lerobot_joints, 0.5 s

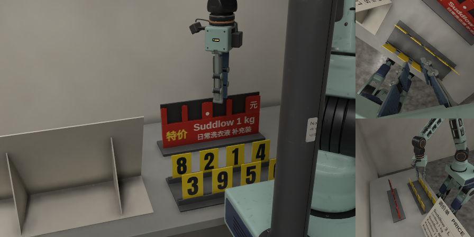R joints 46 18 60 111 -17 61 -31, 439 43 279, -1 1 -100, 79 -61 -1, 32. Torso joints 394. Base. Camera -470 394 634, 89 -22 -40, -26 -97 -4
{"j1.pos": 46.1, "j2.pos": 17.7, "j3.pos": 60.4, "j4.pos": 111.5, "j5.pos": -16.9, "j6.pos": 60.9, "j7.pos": -30.6, "grip.pos": 23, "t1.pos": 394.3, "forward.pos": 0.0, "left.pos": 0.0, "turn_left.pos": 0.0}

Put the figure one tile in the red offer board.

{"j1.pos": 44.5, "j2.pos": 32.4, "j3.pos": 53.4, "j4.pos": 112.5, "j5.pos": -33.1, "j6.pos": 51.7, "j7.pos": -46.8, "grip.pos": 23, "t1.pos": 394.3, "forward.pos": -0.1, "left.pos": -0.1, "turn_left.pos": 0.0}
